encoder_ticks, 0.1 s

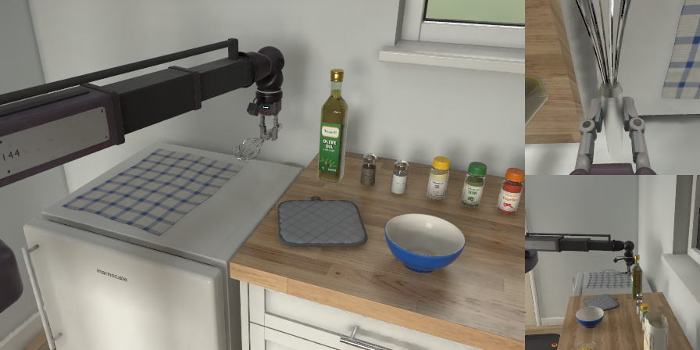R joints 15 178 154 0 -90 -17, 833 -215 169, 0 0 -100, -2 100 0, 19. Torso joints 715. Camera -261 -678 655, 82 36 -45, 40 -92 -1
2223,178,154,2048,1022,1859,19,715

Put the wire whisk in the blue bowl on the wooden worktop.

2225,177,152,2047,1019,1857,0,715
